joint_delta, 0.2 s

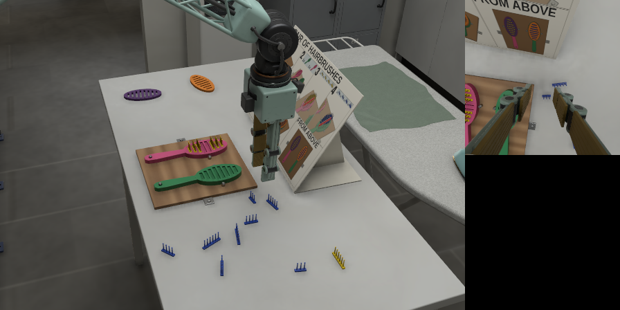R joints 5 53 70 1 58 -6, 987 -89 976, -1 1 -100, 1 -100 -1, 49. Torso joints 153. Base. Camera 577 -1039 1779, 26 76 -60, 95 -32 1

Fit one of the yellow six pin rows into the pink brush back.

R528516465494510476503 B500500500
